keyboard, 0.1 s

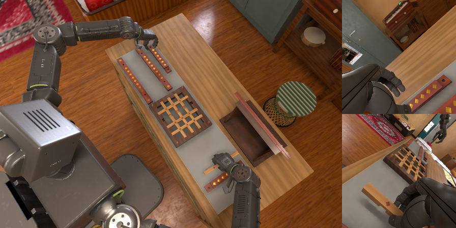R 200 966 133, -1 100 -1, -54 0 84, 10, tips 12 27 105, 18 50 103, 3 50 103, -8 34 55, -18 33 50. L -105 884 704, 0 100 0, -82 0 -57, 22, tips 12 -22 105, 19 -57 105, 5 -56 105, -8 -34 55, -17 -33 50. Base. Camera 1041, -1 93 36, 100 1 0

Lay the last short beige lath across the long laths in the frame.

R> a15 r1 w22 x10 L> x1
